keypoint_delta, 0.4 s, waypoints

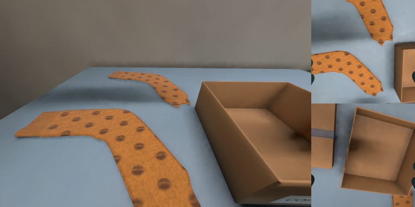R 281 -3 129, -11 99 -2, -96 -11 -25, 126, tips 0 -75 146, 12 74 147, -12 74 147. L -10 -61 250, 0 100 0, 99 0 -15, 126, tips 0 75 145, 12 -74 147, -12 -74 147. Base. Head 9 37. Camera 192, 0 61 80, 100 0 0

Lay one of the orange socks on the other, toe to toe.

R446496516516486534538518473i500500500m500500500 L498501503501501507499501494t500499500 B500500500
